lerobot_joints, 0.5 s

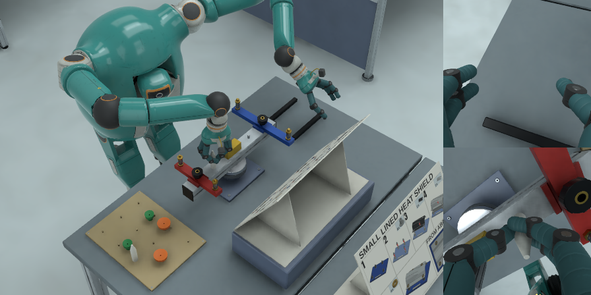R joints 113 42 -88 83 -69 86 0, 490 -56 155, -7 -2 -100, -45 -89 5, 0, tips 0 -9 144, 12 -2 142, -12 16 147. L joints 67 92 -69 119 -143 59 -3, 542 429 100, 70 26 -67, 35 -94 -1, 90, tips 0 54 146, 12 -53 147, -12 -53 146. Torso joints 469. Base. Camera 1474 -882 1560, -52 45 -73, 68 74 -3
{"right_j1.pos": 113.0, "right_j2.pos": 41.9, "right_j3.pos": -88.1, "right_j4.pos": 83.4, "right_j5.pos": -69.4, "right_j6.pos": 86.0, "right_j7.pos": -0.3, "right_grip.pos": 0, "right_thumb_x.pos": 0.0, "right_thumb_y.pos": -9.1, "right_thumb_z.pos": 143.9, "right_index_x.pos": 11.5, "right_index_y.pos": -2.1, "right_index_z.pos": 141.6, "right_middle_x.pos": -11.5, "right_middle_y.pos": 15.8, "right_middle_z.pos": 147.0, "left_j1.pos": 67.3, "left_j2.pos": 92.4, "left_j3.pos": -69.1, "left_j4.pos": 118.7, "left_j5.pos": -142.6, "left_j6.pos": 58.8, "left_j7.pos": -3.4, "left_grip.pos": 71, "left_thumb_x.pos": 0.0, "left_thumb_y.pos": 54.2, "left_thumb_z.pos": 145.7, "left_index_x.pos": 11.5, "left_index_y.pos": -52.8, "left_index_z.pos": 146.6, "left_middle_x.pos": -11.5, "left_middle_y.pos": -52.7, "left_middle_z.pos": 146.4, "t1.pos": 469.5, "forward.pos": 0.0, "left.pos": 0.0, "turn_left.pos": 0.0}

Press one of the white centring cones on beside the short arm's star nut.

{"right_j1.pos": 113.3, "right_j2.pos": 42.1, "right_j3.pos": -88.0, "right_j4.pos": 83.6, "right_j5.pos": -69.3, "right_j6.pos": 86.3, "right_j7.pos": -0.1, "right_grip.pos": 15, "right_thumb_x.pos": 0.0, "right_thumb_y.pos": -21.6, "right_thumb_z.pos": 144.5, "right_index_x.pos": 11.5, "right_index_y.pos": 18.7, "right_index_z.pos": 144.3, "right_middle_x.pos": -11.5, "right_middle_y.pos": 26.2, "right_middle_z.pos": 146.3, "left_j1.pos": 67.1, "left_j2.pos": 92.2, "left_j3.pos": -69.2, "left_j4.pos": 118.7, "left_j5.pos": -142.7, "left_j6.pos": 58.8, "left_j7.pos": -3.4, "left_grip.pos": 71, "left_thumb_x.pos": 0.0, "left_thumb_y.pos": 54.5, "left_thumb_z.pos": 145.7, "left_index_x.pos": 11.5, "left_index_y.pos": -53.2, "left_index_z.pos": 146.5, "left_middle_x.pos": -11.5, "left_middle_y.pos": -52.5, "left_middle_z.pos": 147.0, "t1.pos": 469.8, "forward.pos": 0.0, "left.pos": -0.1, "turn_left.pos": 0.0}
